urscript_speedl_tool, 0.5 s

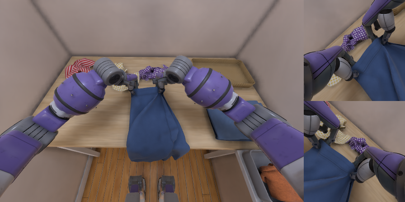R 41 450 359, -4 99 -11, -26 9 96, 1, tips 16 38 123, 24 55 125, 6 55 124, -10 43 56. L -93 450 348, 4 99 -11, -29 -10 -95, 0, tips 16 -40 123, 23 -54 125, 6 -53 124, -10 -43 56. Base. Head 0 57. Camera 1314, 0 84 54, 100 0 0

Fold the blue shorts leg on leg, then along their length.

speedl(in_tool([0.020, -0.049, -0.125, -0.26, -0.01, 0.00]), a=5) # right
rq_move(255) # right
set_thumb([0.000, 0.000, 0.000]) # right
set_index([0.000, 0.000, 0.000]) # right
set_middle([0.000, 0.000, 0.000]) # right
set_ring([0.000, 0.000, 0.000]) # right
speedl(in_tool([0.017, 0.038, -0.124, 0.27, 0.01, -0.04]), a=5) # left
rq_move(255) # left
set_thumb([0.000, 0.000, 0.000]) # left
set_index([0.000, 0.000, 0.000]) # left
set_middle([0.000, 0.000, 0.000]) # left
set_ring([0.000, 0.000, 0.000]) # left
set_base([0.000, 0.000, 0.000])
set_head([0.00, 0.00])
